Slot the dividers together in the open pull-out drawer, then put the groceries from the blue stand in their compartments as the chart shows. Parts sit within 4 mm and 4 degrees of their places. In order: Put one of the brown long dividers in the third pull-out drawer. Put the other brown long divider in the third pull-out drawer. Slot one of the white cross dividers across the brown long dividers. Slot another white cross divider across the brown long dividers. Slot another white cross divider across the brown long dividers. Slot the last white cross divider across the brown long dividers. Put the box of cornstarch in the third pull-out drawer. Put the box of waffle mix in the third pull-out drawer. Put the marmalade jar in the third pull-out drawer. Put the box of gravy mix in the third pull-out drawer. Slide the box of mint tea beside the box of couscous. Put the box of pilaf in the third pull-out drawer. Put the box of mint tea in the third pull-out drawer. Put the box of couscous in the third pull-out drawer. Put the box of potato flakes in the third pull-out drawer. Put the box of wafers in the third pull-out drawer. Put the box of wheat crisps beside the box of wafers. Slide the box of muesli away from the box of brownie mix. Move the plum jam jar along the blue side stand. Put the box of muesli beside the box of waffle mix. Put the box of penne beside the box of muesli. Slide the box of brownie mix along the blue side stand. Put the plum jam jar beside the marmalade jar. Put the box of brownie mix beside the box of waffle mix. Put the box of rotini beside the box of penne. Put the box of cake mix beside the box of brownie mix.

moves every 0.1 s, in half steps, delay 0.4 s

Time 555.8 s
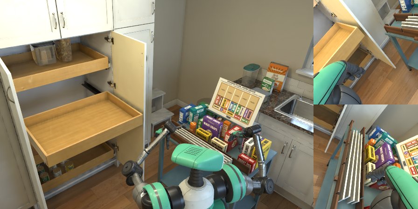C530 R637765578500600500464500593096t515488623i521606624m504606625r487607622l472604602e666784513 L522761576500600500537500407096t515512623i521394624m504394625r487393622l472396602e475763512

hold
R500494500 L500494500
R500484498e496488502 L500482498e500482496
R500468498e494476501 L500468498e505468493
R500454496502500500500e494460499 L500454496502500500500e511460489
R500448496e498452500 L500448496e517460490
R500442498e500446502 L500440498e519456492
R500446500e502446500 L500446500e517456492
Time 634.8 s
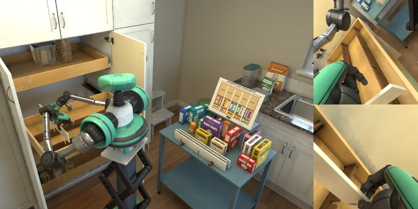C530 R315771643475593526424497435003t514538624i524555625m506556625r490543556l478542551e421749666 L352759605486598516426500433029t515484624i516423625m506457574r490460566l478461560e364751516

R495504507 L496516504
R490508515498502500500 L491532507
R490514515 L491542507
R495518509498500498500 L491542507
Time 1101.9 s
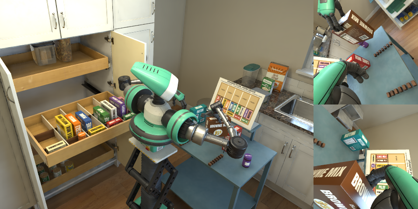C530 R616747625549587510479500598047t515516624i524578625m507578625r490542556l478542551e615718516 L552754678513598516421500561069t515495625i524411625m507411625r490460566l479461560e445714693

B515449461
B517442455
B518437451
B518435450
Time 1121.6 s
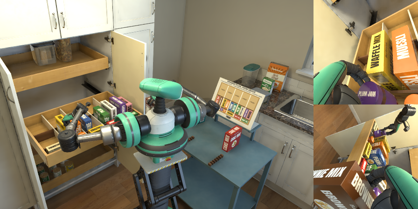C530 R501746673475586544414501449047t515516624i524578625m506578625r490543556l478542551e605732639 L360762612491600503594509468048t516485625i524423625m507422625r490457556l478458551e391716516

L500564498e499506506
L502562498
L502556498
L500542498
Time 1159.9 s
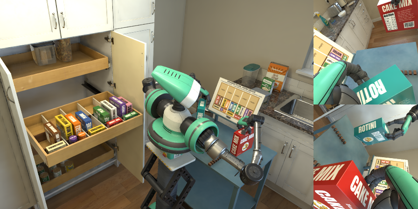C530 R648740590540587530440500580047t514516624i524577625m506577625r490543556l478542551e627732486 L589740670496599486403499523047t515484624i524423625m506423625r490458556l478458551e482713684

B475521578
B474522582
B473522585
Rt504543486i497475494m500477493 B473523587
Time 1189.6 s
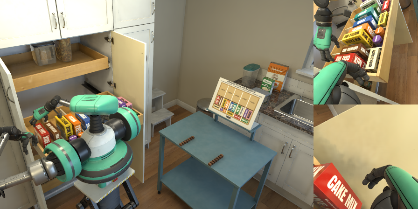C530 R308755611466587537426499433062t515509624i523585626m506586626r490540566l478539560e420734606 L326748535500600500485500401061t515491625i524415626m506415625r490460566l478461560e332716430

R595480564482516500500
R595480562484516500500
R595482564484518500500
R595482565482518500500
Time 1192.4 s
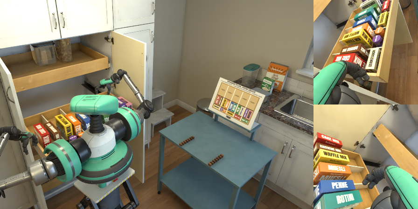C530 R404728672474597499403474497062t515509624i523585626m506585626r490540566l478539560e488726620 L326748536500600500484500401061t515491625i524415626m506415625r490460566l478461560e332716430

hold
hold
hold
hold
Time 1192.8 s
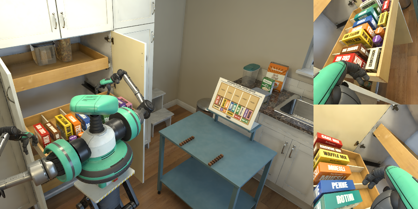C530 R404728672474597499403474497062t515509624i523585626m506585626r490540566l478539560e488726620 L326748536500600500484500401061t515491625i524415626m506415625r490460566l478461560e332716430

done
